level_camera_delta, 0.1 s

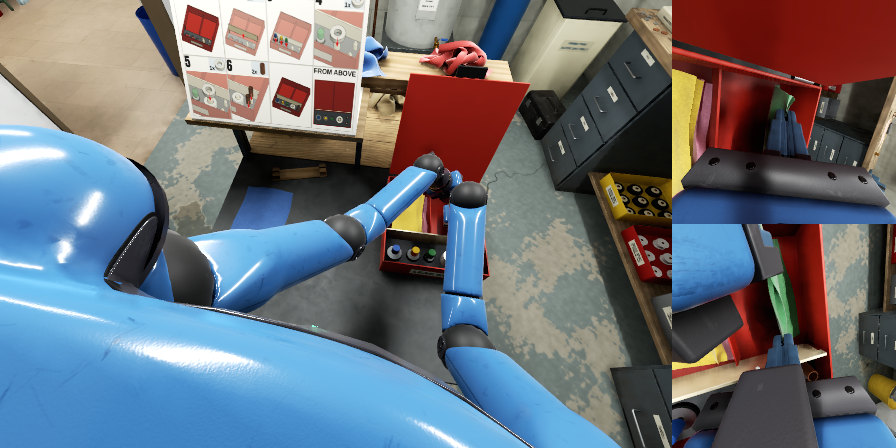R 367 716 404, 32 93 20, 95 -29 -14, 3. L 378 716 514, 63 76 16, 77 -62 -12, 3. Base. Head 26 60. Camera 800, 0 87 50, 100 0 0

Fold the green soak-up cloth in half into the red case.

R487511502501500498502 L488511502501499501497 B500500500 E499500
